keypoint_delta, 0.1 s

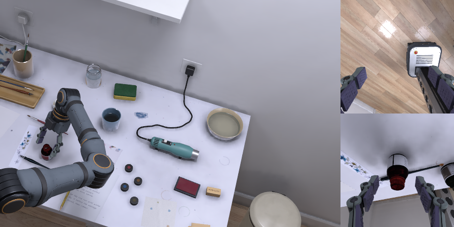R -233 1524 1006, -32 88 -34, 73 0 -69, 68. L -904 1288 642, 0 100 0, 87 0 49, 106. Camera 2336, 12 78 62, 99 -15 0

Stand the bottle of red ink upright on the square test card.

R500500500500501500500501500 L500500500500500500500500500
